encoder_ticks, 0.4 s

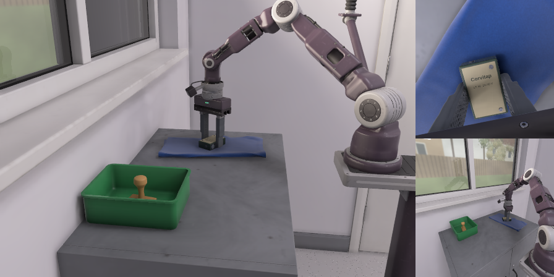R joints 44 52 33 86 -33 52 -59, 525 -247 26, 0 0 -100, 85 -53 0, 47. Camera 376 897 455, 13 -93 -34, -99 -14 0
2554,2635,2427,3026,1675,2643,1380,47

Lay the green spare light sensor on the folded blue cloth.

2553,2634,2427,3027,1675,2643,1380,69
